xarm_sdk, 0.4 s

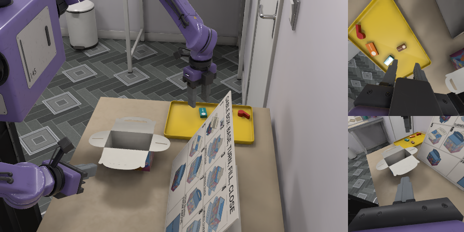R 310 -223 141, 37 79 -50, 91 -42 0, 0. L 548 153 116, 0 -1 -100, -72 -69 1, 43. Base. Camera 601 -916 837, -10 80 -59, 99 12 0
right.set_servo_cartesian([310.0, -222.9, 140.9, 179.9, -60.1, 65.0])
right.set_gripper_position(0)
left.set_servo_cartesian([547.5, 152.9, 116.3, 179.6, -0.2, -46.2])
left.set_gripper_position(392)
base.move(0.0, 0.0, 0.0)

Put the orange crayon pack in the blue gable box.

right.set_servo_cartesian([309.9, -222.8, 141.0, 180.0, -60.1, 65.0])
right.set_gripper_position(3)
left.set_servo_cartesian([609.5, 223.6, 106.7, 180.0, 0.0, -28.9])
